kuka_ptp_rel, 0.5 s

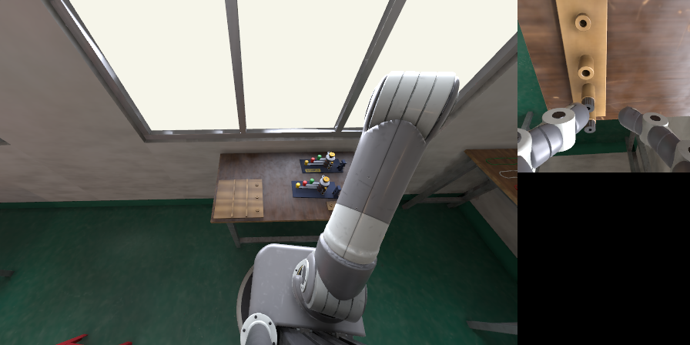R joints 9 33 -24 121 -8 16 -32, 477 -317 850, 10 -33 -94, 99 8 8, 28, tips 0 -26 176, 30 124 158, 0 25 178, -30 124 157. Torso joints 736. Base. Camera 13 164 1596, 59 6 -81, 10 -100 0

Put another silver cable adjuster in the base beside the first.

PTP_REL {A1 -24.00, A2 13.70, A3 -21.07, A4 4.35, A5 -4.75, A6 -12.65, A7 24.41}
GRIP(27.6)
